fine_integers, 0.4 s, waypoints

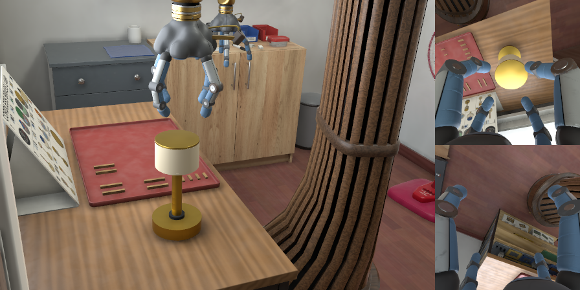R 297 -499 160, 0 0 -100, 0 100 0, 195, tips 0 -110 179, 109 0 179, 0 109 179, -109 0 179. L 490 506 318, 0 0 -100, -70 71 0, 98, tips 0 59 179, 58 0 179, 0 -58 179, -58 0 179. Base. Camera 521 1506 681, -10 -90 -42, -100 9 4
29728,-49889,16033,-4,-31397,-8,19540,0,-10963,17891,10942,-8,17897,1,10942,17898,-10940,-8,17898,48956,50552,31767,-11943,29007,23,9760,0,5896,17906,5804,-14,17909,12,-5824,17878,-5811,-17,17876,0,0,0

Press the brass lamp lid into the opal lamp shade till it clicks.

29737,-49914,15992,1,-31410,-12,19540,0,-10956,17894,10935,-12,17900,1,10935,17900,-10935,-12,17900,42841,46756,34536,-11946,29038,-50,10962,0,6468,17900,6352,-14,17896,12,-6493,17867,-6478,-16,17865,-16,0,-2
